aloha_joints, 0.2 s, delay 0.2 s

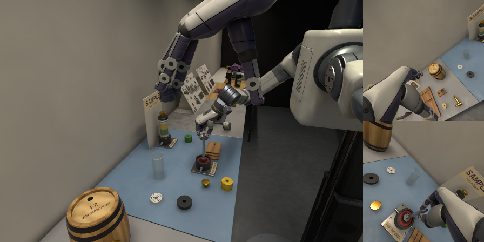R joints 41 26 -67 120 17 -90 59, 456 -17 173, 0 0 -100, 97 24 0, 0, tips 14 37 124, 17 57 125, 7 45 63, -10 43 56, -22 42 51. L joints -9 77 66 119 92 -112 19, 331 470 532, 0 0 -100, -100 0 0, 96, tips 15 12 123, 21 -106 124, 4 -106 125, -13 -107 122, -28 -104 102. Torso joints 875. Base. Camera 283 722 608, 32 -85 -42, -94 -34 -4
[-0.153, 1.351, 1.160, 2.076, 1.604, -1.950, 0.325, 1.00, 0.015, 0.012, 0.123, 0.021, -0.106, 0.124, 0.004, -0.106, 0.125, -0.013, -0.107, 0.122, -0.028, -0.104, 0.102, 0.716, 0.449, -1.164, 2.091, 0.305, -1.568, 1.037, 0.00, 0.014, 0.037, 0.124, 0.017, 0.057, 0.125, 0.007, 0.045, 0.063, -0.010, 0.043, 0.056, -0.022, 0.042, 0.051, 0.875, 0.000, 0.000, 0.000]

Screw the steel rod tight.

[-0.154, 1.351, 1.159, 2.075, 1.603, -1.947, 0.325, 1.00, 0.015, 0.012, 0.123, 0.021, -0.106, 0.124, 0.004, -0.106, 0.125, -0.013, -0.107, 0.122, -0.028, -0.104, 0.102, 0.720, 0.410, -1.174, 2.074, 0.263, -1.653, 1.127, 0.00, 0.021, 0.062, 0.113, 0.020, 0.036, 0.115, 0.007, 0.045, 0.063, -0.010, 0.043, 0.056, -0.021, 0.042, 0.051, 0.875, 0.000, 0.000, 0.000]
